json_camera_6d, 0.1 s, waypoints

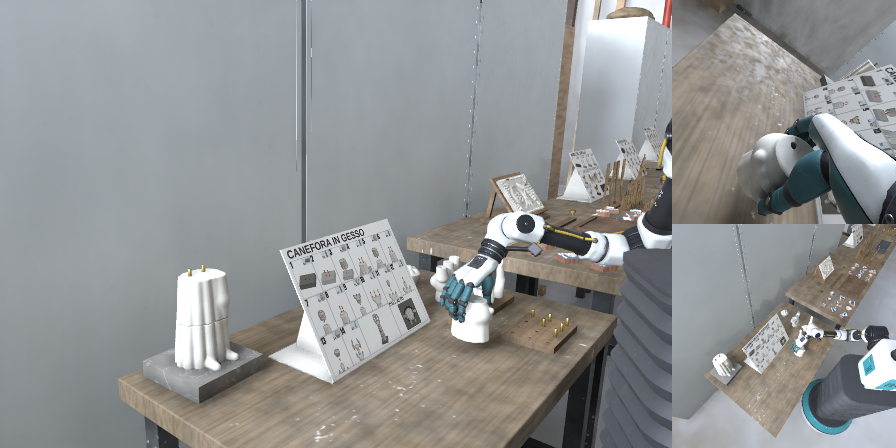R 320 211 1283, -7 98 18, -82 5 -57, 76, tips 16 -4 125, 21 87 125, 4 87 125, -13 84 122, -28 106 101. Base. Camera 585, 1 -97 -22
{"arm": {"position": [0.320, 0.211, 1.283], "rotation": [0.564, 0.190, -0.803, -0.823, 0.046, -0.567], "gripper": 0.076, "thumb": [0.016, -0.004, 0.125], "index": [0.021, 0.087, 0.125], "middle": [0.004, 0.087, 0.125], "ring": [-0.013, 0.084, 0.122], "little": [-0.028, 0.106, 0.101]}, "base": [0.000, 0.000, 0.000]}

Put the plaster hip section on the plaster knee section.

{"arm": {"position": [0.314, 0.182, 1.290], "rotation": [0.596, 0.186, -0.781, -0.800, 0.051, -0.598], "gripper": 0.062, "thumb": [0.015, 0.025, 0.127], "index": [0.020, 0.068, 0.123], "middle": [0.004, 0.077, 0.123], "ring": [-0.013, 0.081, 0.121], "little": [-0.028, 0.106, 0.101]}, "base": [0.000, 0.000, 0.000]}
